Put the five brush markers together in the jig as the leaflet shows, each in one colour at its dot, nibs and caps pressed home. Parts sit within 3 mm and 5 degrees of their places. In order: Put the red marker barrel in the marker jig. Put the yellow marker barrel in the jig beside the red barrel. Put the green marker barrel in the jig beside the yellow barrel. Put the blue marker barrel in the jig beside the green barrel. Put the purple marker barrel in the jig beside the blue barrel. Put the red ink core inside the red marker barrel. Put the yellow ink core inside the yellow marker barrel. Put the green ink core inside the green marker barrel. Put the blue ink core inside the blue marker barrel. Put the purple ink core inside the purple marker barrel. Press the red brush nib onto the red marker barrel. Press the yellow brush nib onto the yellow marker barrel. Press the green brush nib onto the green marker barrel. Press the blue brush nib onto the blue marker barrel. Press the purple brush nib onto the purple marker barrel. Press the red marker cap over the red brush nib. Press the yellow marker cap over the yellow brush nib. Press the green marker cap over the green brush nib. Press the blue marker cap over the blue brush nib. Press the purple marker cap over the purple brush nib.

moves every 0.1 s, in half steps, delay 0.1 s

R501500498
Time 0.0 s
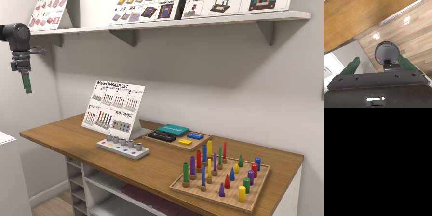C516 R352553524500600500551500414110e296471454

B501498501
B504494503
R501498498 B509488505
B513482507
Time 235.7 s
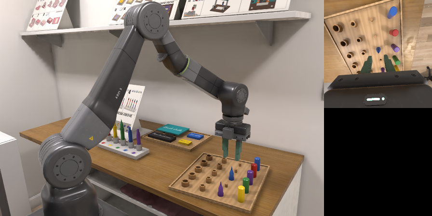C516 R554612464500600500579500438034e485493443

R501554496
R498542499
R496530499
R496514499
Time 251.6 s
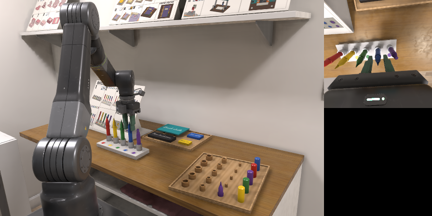C516 R455604535500600499579500438031e433487467

R501452496
R503450497
R504456495
R507466489
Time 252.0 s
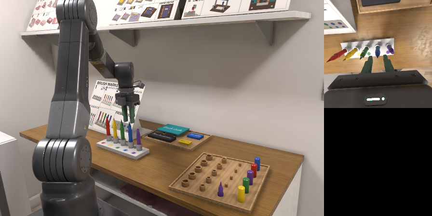C516 R455595535500600500579500438031e432484462

R515472481
R525478468
R536482458
R546490444
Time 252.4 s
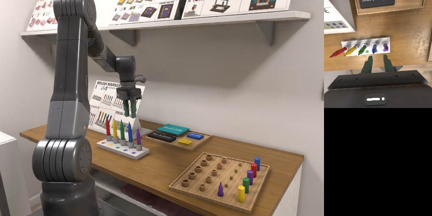C516 R458588531500600500579500438031e433481456

R555494434
R564500424
R568504419500500500503
R570508417
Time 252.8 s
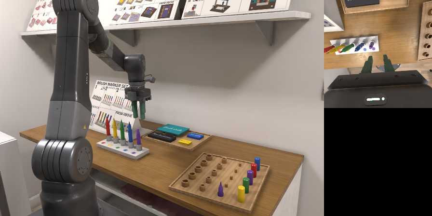C516 R470587518499600500579500438031e437478448

R570512419
R569512421499500498500
R569512421
R569512421
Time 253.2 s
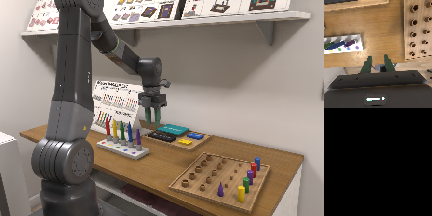C516 R486590500499600500579500438034e442476441

R569510421
R569510421
R571508422
R569508421
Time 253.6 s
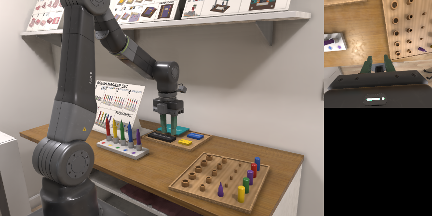C516 R501592483500600500579500438034e447475436

R567508421
R570510419
R571512420
R571516422
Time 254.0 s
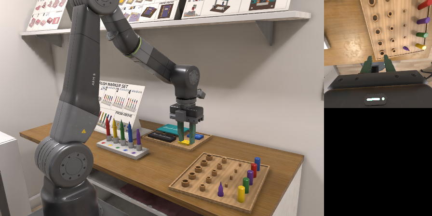C516 R517595466500600500579500438034e455476432

R568522423
R560532431
R549540441
R538544452
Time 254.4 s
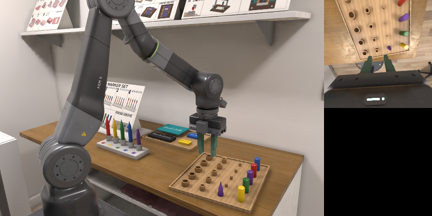C516 R532600449500600500579500438034e465479430

R529546462
R521550475
R514554485
R506554493
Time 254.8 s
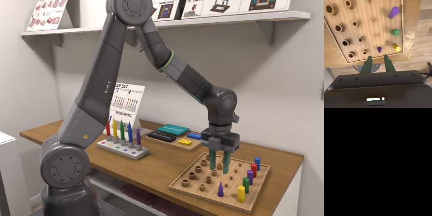C516 R539610440500600500579500438034e476484431

R501552498
R498542499
R498530499
R498514499
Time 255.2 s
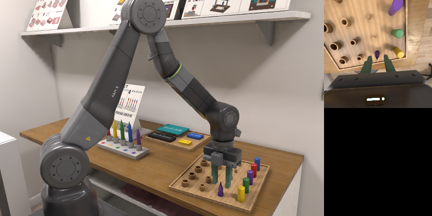C516 R540622440500600500579500438034e484489434

hold
hold
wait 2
R496498501
R495498503
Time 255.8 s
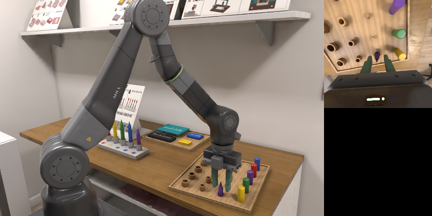C516 R540624440500600500579500438034e486490434

hold
hold
hold
R496506499
R496512501
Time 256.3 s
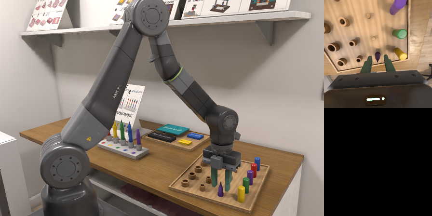C516 R540624440500600500579500438034e486490434

R496514501
R496512499
R498510499
R498506499
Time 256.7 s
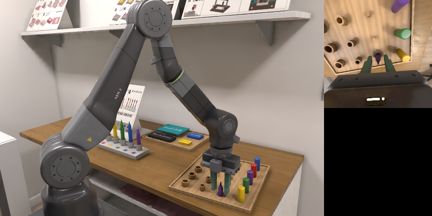C516 R539627440500600500579500438034e487492435

R498502499
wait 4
R498498499500500500466
hold
hold
hold
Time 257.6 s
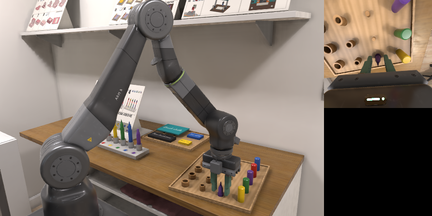C516 R540628440500600500579500438034e488492435

hold
hold
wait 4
R496490499
R496478499
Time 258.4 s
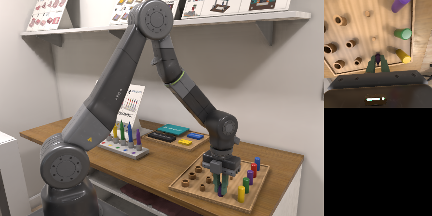C516 R539628440500600500579500438014e488492436

R496462499
R498450501
R492440506
R486434513
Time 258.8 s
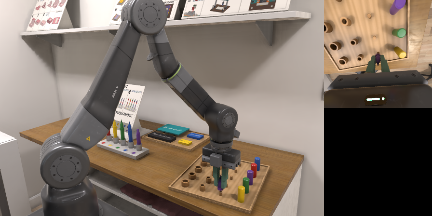C516 R539621440500600500579500438014e483488433

R482430520
R476430527
R467436537
R460444547
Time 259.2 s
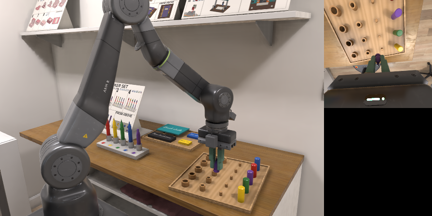C516 R536606444500600499578500438014e471482431

R453452558
R445460566
R436468574
R433474579
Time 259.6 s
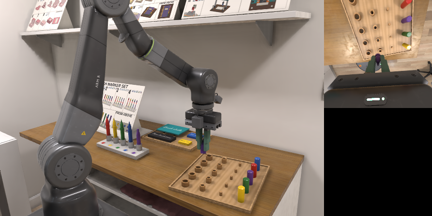C516 R526595457500600499579499438014e459477431

R433480579
R433486579
R433490577
R433494577
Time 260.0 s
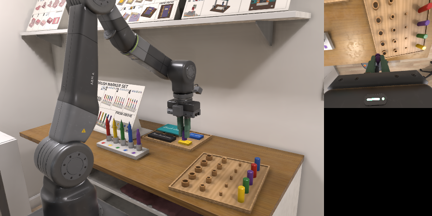C516 R511590474500600499579499438014e450475433

R431496579
R431496579
R432496577
R432498577
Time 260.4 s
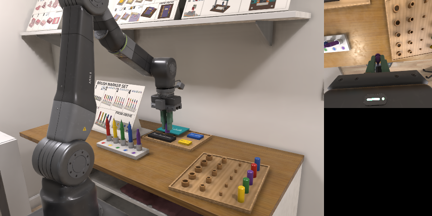C516 R496589491500600499579499438014e445475438

R433498579
R433500579
R435500578
R437498572
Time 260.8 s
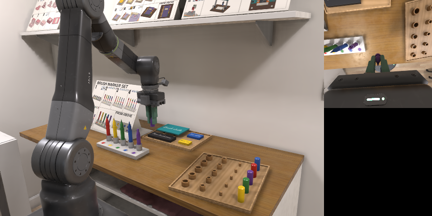C516 R481589509500600499579499438014e441477445

R444502561
R453508551
R465512538
R474514528
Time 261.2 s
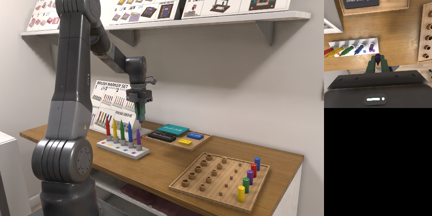C516 R469590523500600499578499438014e437480453

R483516516
R492516506
R498510499
hold
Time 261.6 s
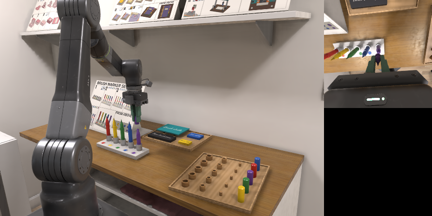C516 R464593528500600499579499438014e436482457

hold
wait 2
R501500496
R504498495
hold
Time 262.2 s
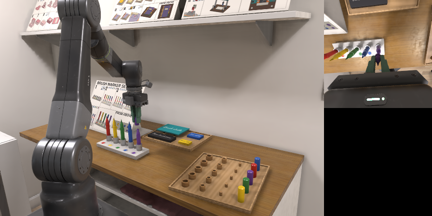C516 R465594527500600499579500438014e436482458

hold
hold
R501506498
R501510496
R503512497
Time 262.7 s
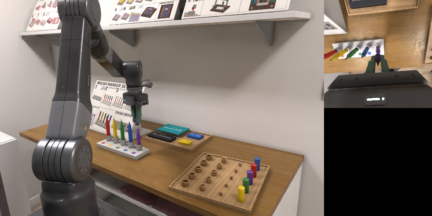C516 R465594527500600499579500438014e436482458

R503510497
R501508496
R499506496
R499502496
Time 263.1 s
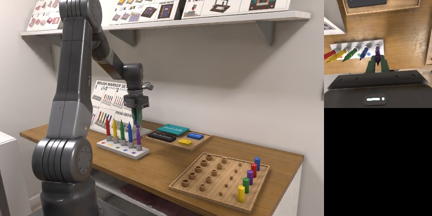C516 R465597527500600499579500438014e437483459

hold
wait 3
R501500498
R500502500
R500504500
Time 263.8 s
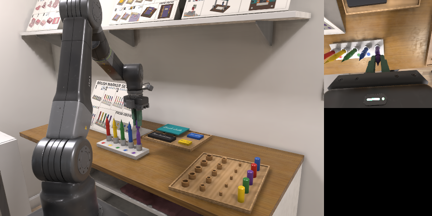C516 R465598527500600499579500438014e437483459

R498504499
R498502499
R500502500
R501504498
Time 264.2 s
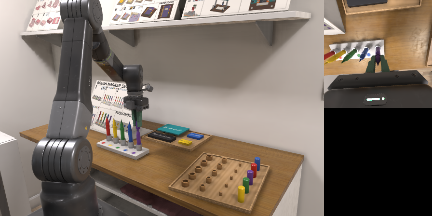C516 R465599527500600499579500438014e437483460

R501506498
R501506498
R501506496
R499506496
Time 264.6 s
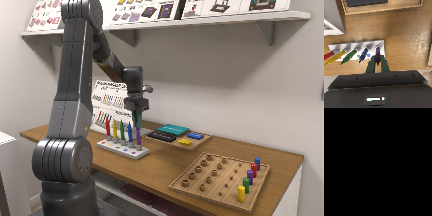C516 R465600528500600499579500438014e437484461

R499506498
R499508498
R499508498
R499506498
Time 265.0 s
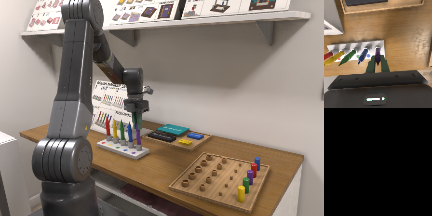C516 R465602527500600499579500438014e437485462

hold
R501502498
hold
R501502498
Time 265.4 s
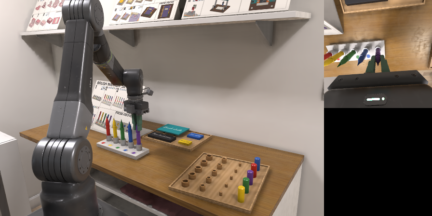C516 R465603527500600499579500438014e437485463

hold
R501502498
R501502498
R501502498
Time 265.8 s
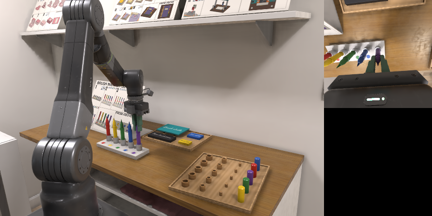C516 R465604528500600499579500438014e437485463

R501502498
R501502498
R501502496
R499502496
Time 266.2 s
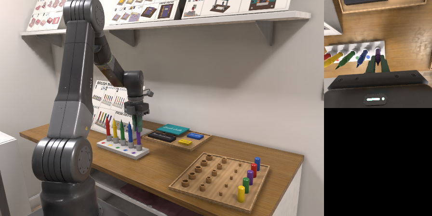C516 R465605528500600499579500438014e437486464

hold
R499504498
R501504498
R501506498
